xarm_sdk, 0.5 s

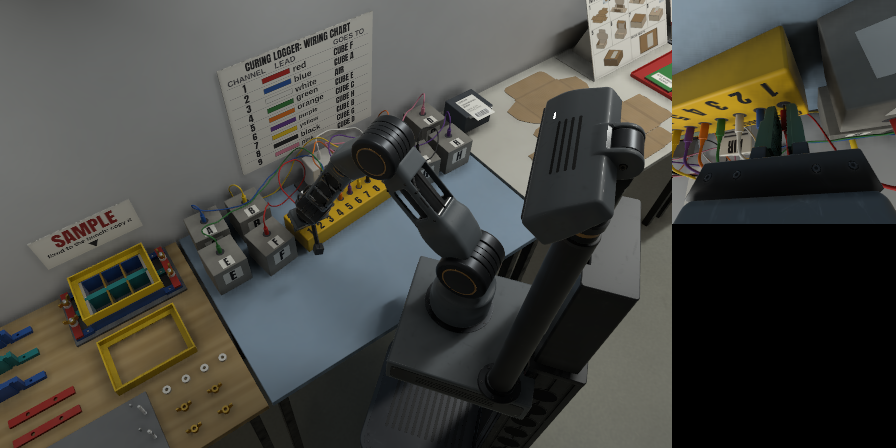R 524 -155 92, 37 -33 -87, 67 75 0, 11. Base. Camera 79 667 1242, 24 -57 -78, -94 -34 -4
arm.set_servo_cartesian([523.8, -155.1, 92.4, 179.9, 29.8, 138.2])
arm.set_gripper_position(96)
base.move(0.0, 0.0, 0.0)

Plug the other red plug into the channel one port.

arm.set_servo_cartesian([523.1, -155.6, 80.0, 180.1, 29.6, 138.2])
arm.set_gripper_position(2)
base.move(0.2, 0.0, 0.0)
